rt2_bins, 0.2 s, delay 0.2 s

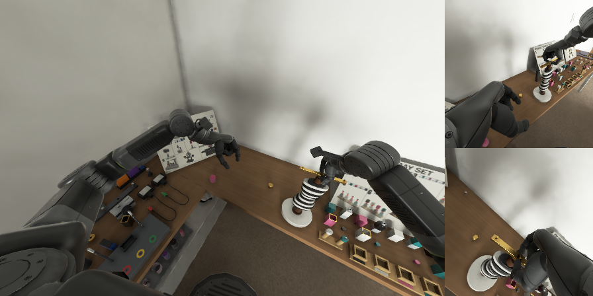R 496 -242 1054, 0 0 -100, 99 -12 0, 4, tips 18 33 107, 18 59 107, 6 45 63, -10 43 56, -22 42 51. L 434 83 1106, -28 -47 -84, -86 52 0, 23, tips 15 -21 125, 15 -73 126, 6 -43 74, -10 -40 66, -21 -39 60. Base. Head 15 42. Camera 73 22 1496, 72 20 -66, 26 -97 0

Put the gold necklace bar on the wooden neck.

0 128 128 128 128 128 128 255 128 128 128 128 128 128 128 128 128 128 128 128 128 128 128 128 128 128 128 128 128 195 128 128 128 128 128 128 128 128 128 128 128 128 128 128 128 128 128 128 128 128
